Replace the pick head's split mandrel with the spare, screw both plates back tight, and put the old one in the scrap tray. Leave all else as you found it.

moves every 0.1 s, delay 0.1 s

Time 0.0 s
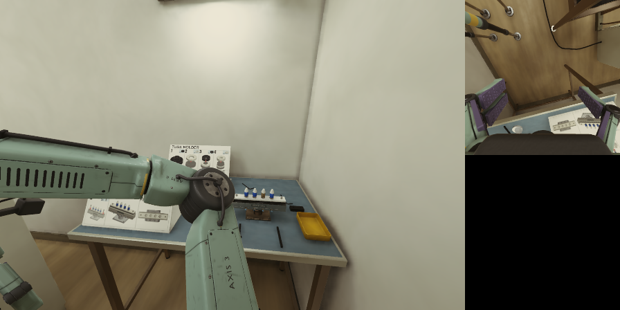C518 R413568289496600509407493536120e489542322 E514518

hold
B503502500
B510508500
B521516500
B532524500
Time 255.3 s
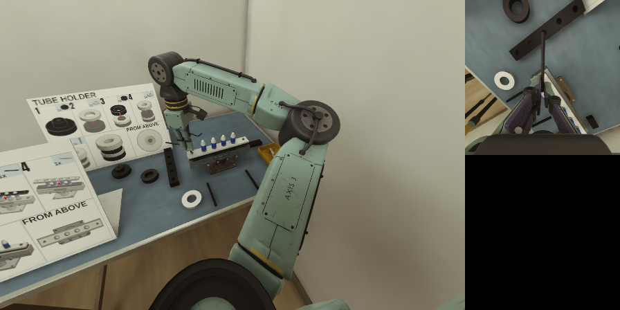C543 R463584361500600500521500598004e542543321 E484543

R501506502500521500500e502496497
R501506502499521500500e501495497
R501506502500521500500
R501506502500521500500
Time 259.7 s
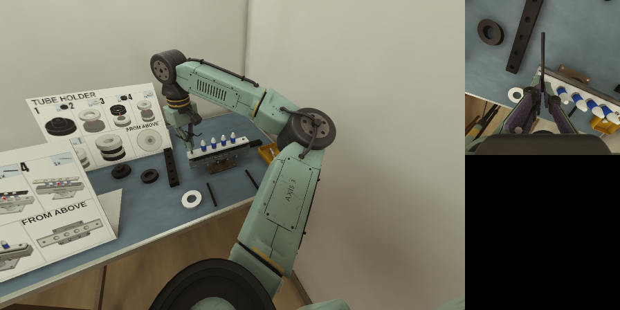C543 R465583361500600500559500581004e543547322 E484543

R498500498500448500500e499499500
R498500498500449500500e499501501
R498500498500453500500e500500500
R499500498500465500500e500495498
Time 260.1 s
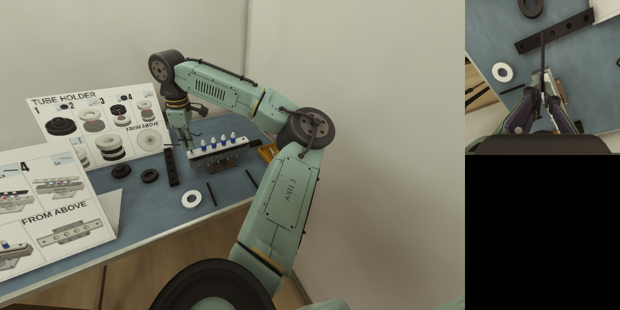C543 R464583360500600500489500599004e543547323 E484543

R500500499500477500500
R500500499500489500500e501498499
R500500500500496500500
hold
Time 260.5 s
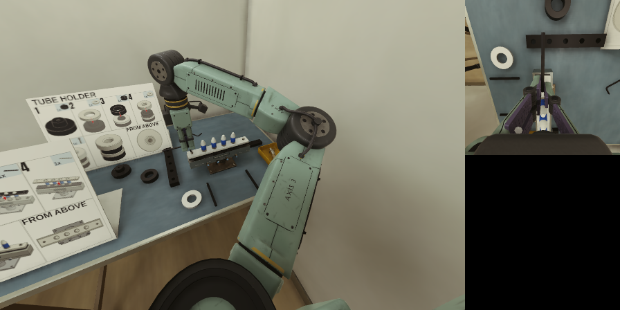C543 R464583359500600500461500592004e543546322 E484543

R500500500
hold
R500501500
R500502501500501500500
R501503501500504500500
R501503501500506500500
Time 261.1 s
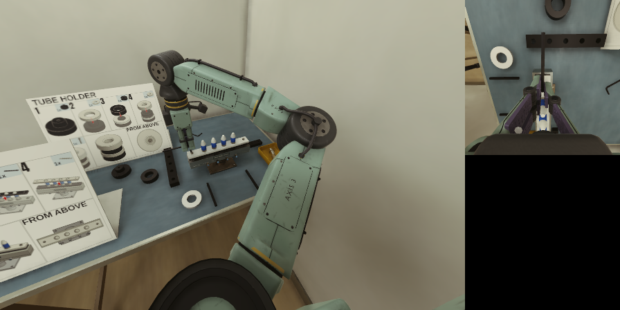C543 R464584359500600500461500592004e543546322 E484543

R501504500500506500500
R500504500500506500500
R500504500500505500500
R500505500
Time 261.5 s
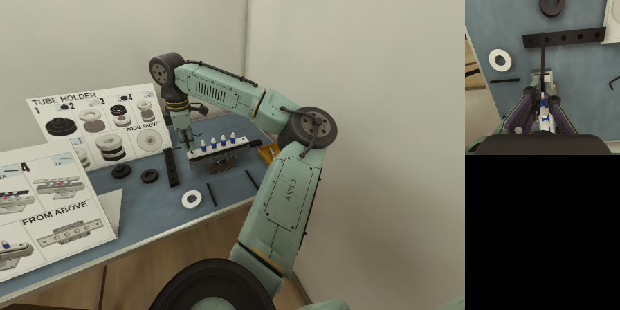C543 R464585360500600500469500595004e543546322 E484543

hold
hold
R500505501499508500500
R500505501499516500500e501496497
